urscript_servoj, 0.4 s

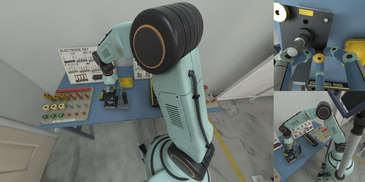R joints -20 22 98 -3 53 70, 460 172 1008, 0 1 -100, 67 -74 -1, 20, tips 0 -18 147, 16 8 147, -16 11 146. Torso joints 280. Base. Head -24 54. Camera 39 180 1520, 53 -24 -81, -41 -91 0
servoj([-0.3524, 0.3790, 1.7078, -0.0478, 0.9305, 1.2131])
rq_move(218)
set_thumb([0.000, -0.018, 0.147])
set_index([0.016, 0.008, 0.147])
set_middle([-0.016, 0.011, 0.146])
set_torso([0.280])
set_base([0.000, 0.000, 0.0000])
set_head([-0.4194, 0.9485])

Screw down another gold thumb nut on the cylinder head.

servoj([-0.3530, 0.3779, 1.7077, -0.0478, 0.9321, 1.2153])
rq_move(190)
set_thumb([0.000, -0.026, 0.147])
set_index([0.023, 0.013, 0.147])
set_middle([-0.023, 0.014, 0.146])
set_base([0.000, 0.000, -0.0001])
